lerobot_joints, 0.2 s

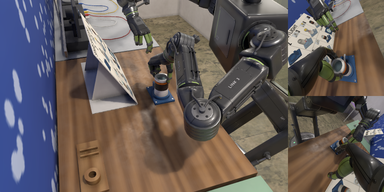R joints 101 52 -101 100 -47 78 100, 395 -178 143, 0 0 -100, -53 85 0, 76, tips 14 1 124, 23 92 125, 6 93 125, -10 40 66, -22 39 59. L joints 67 39 -70 137 57 -77 43, 332 22 104, -3 -3 -100, -63 78 -1, 51, tips 15 -12 124, 24 -78 125, 6 -78 125, -10 -43 56, -22 -42 51. Torso joints 358. Base. Camera 464 843 658, -6 -78 -62, -100 8 0
{"right_j1.pos": 101.4, "right_j2.pos": 52.3, "right_j3.pos": -101.4, "right_j4.pos": 99.6, "right_j5.pos": -46.9, "right_j6.pos": 78.4, "right_j7.pos": 99.7, "right_grip.pos": 80, "right_thumb_x.pos": 14.5, "right_thumb_y.pos": 1.1, "right_thumb_z.pos": 124.2, "right_index_x.pos": 23.5, "right_index_y.pos": 92.3, "right_index_z.pos": 125.3, "right_middle_x.pos": 6.0, "right_middle_y.pos": 92.8, "right_middle_z.pos": 125.2, "right_ring_x.pos": -9.8, "right_ring_y.pos": 40.5, "right_ring_z.pos": 65.9, "right_little_x.pos": -21.5, "right_little_y.pos": 39.4, "right_little_z.pos": 59.2, "left_j1.pos": 66.8, "left_j2.pos": 38.5, "left_j3.pos": -70.4, "left_j4.pos": 136.8, "left_j5.pos": 57.0, "left_j6.pos": -76.7, "left_j7.pos": 43.0, "left_grip.pos": 54, "left_thumb_x.pos": 14.7, "left_thumb_y.pos": -11.7, "left_thumb_z.pos": 124.4, "left_index_x.pos": 23.8, "left_index_y.pos": -78.1, "left_index_z.pos": 125.2, "left_middle_x.pos": 6.2, "left_middle_y.pos": -78.0, "left_middle_z.pos": 125.1, "left_ring_x.pos": -9.9, "left_ring_y.pos": -43.0, "left_ring_z.pos": 56.1, "left_little_x.pos": -22.0, "left_little_y.pos": -42.2, "left_little_z.pos": 50.8, "t1.pos": 358.2, "forward.pos": 0.0, "left.pos": 0.0, "turn_left.pos": 0.0}

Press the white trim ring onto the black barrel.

{"right_j1.pos": 101.5, "right_j2.pos": 52.3, "right_j3.pos": -101.4, "right_j4.pos": 99.7, "right_j5.pos": -46.9, "right_j6.pos": 78.4, "right_j7.pos": 99.7, "right_grip.pos": 79, "right_thumb_x.pos": 14.6, "right_thumb_y.pos": 1.3, "right_thumb_z.pos": 124.2, "right_index_x.pos": 23.5, "right_index_y.pos": 93.2, "right_index_z.pos": 124.7, "right_middle_x.pos": 6.0, "right_middle_y.pos": 93.5, "right_middle_z.pos": 124.8, "right_ring_x.pos": -9.9, "right_ring_y.pos": 40.6, "right_ring_z.pos": 65.4, "right_little_x.pos": -21.4, "right_little_y.pos": 39.4, "right_little_z.pos": 59.3, "left_j1.pos": 66.8, "left_j2.pos": 38.5, "left_j3.pos": -70.4, "left_j4.pos": 136.8, "left_j5.pos": 57.0, "left_j6.pos": -76.9, "left_j7.pos": 43.2, "left_grip.pos": 38, "left_thumb_x.pos": 18.1, "left_thumb_y.pos": -42.7, "left_thumb_z.pos": 118.3, "left_index_x.pos": 22.2, "left_index_y.pos": -63.2, "left_index_z.pos": 122.6, "left_middle_x.pos": 6.0, "left_middle_y.pos": -65.0, "left_middle_z.pos": 122.0, "left_ring_x.pos": -10.0, "left_ring_y.pos": -43.2, "left_ring_z.pos": 56.1, "left_little_x.pos": -21.5, "left_little_y.pos": -41.8, "left_little_z.pos": 51.1, "t1.pos": 358.1, "forward.pos": 0.1, "left.pos": 0.1, "turn_left.pos": 0.0}
